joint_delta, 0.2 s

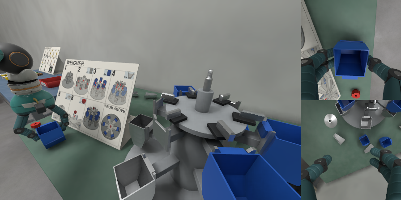R joints 77 116 -44 120 120 -99 16, 298 -409 388, -1 0 -100, 97 26 -1, 76, tips 0 -47 145, 12 46 147, -12 46 146. L joints 91 44 -99 64 -79 63 160, 577 216 56, 1 1 -100, -55 84 0, 51, tips 0 34 145, 12 -34 147, -12 -34 146. Torso joints 472. Base. Head -18 26. Camera 195 -28 314, 86 -28 -44, -31 -95 0

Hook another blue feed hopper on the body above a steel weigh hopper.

R500500500500500500500501t500500500i500500500m500500500 L530529505552501521499485t500482496i500515497m500514498 B500500500
